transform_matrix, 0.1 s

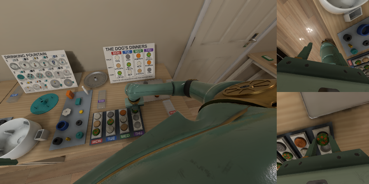R 345 -173 54, -1 0 -100, -40 -92 0, 39. L 349 432 160, 0 0 -100, 40 -91 0, 69. Base. Camera 94 -40 637, 50 -32 -80, -54 -84 0
right matrix: 0.918 -0.396 -0.011 0.345 -0.396 -0.918 0.003 -0.173 -0.011 0.002 -1.000 0.054; gripper: 0.039
left matrix: 0.915 0.404 0.004 0.349 0.404 -0.915 0.000 0.432 0.004 0.002 -1.000 0.160; gripper: 0.069
base: 0.000 0.000 0.000

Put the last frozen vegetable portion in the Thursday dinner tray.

right matrix: 0.918 -0.397 -0.010 0.346 -0.397 -0.918 0.004 -0.173 -0.011 0.000 -1.000 0.042; gripper: 0.035
